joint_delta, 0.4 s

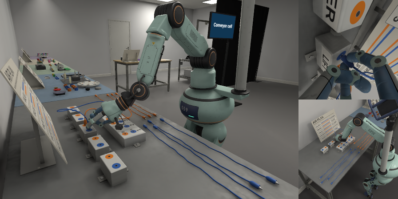R joints -13 47 101 -126 40 152, 661 26 69, 76 -35 -54, 51 -18 84, 18, tips 0 29 103, 11 -1 142, -12 -2 142. Torso joints 286. Base. Camera 826 714 390, -53 -79 -30, -83 55 1

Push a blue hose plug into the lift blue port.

R500501500499500502516t500500499i510508499m489508499 B500500500
